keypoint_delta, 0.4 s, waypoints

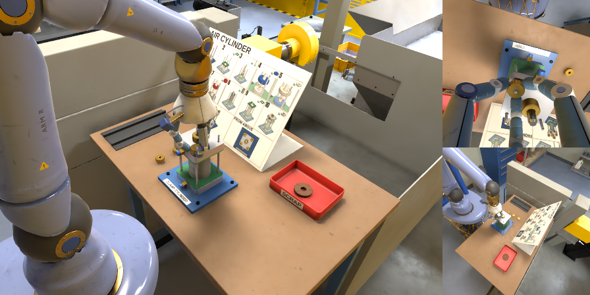R -46 483 586, 0 100 0, -42 0 91, 24, tips 0 -20 146, 17 10 146, -17 10 146. Base. Camera 646, 2 64 77, 100 -3 0

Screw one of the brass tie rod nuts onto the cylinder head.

R500500499485499515516500486t500520489i474485482m526486483
